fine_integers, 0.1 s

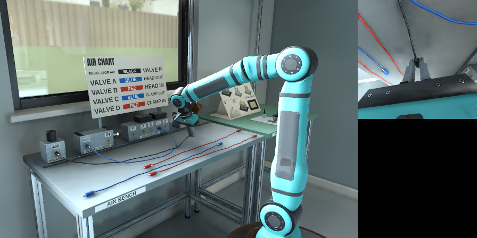R 586 -67 46, 0 -41 -91, 100 1 0, 13. Camera -278 1014 483, 64 -73 -25, -75 -66 1
58564,-6737,4574,19827,19973,-4221,1254

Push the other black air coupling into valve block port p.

59875,-4350,7981,17914,21467,-3820,0
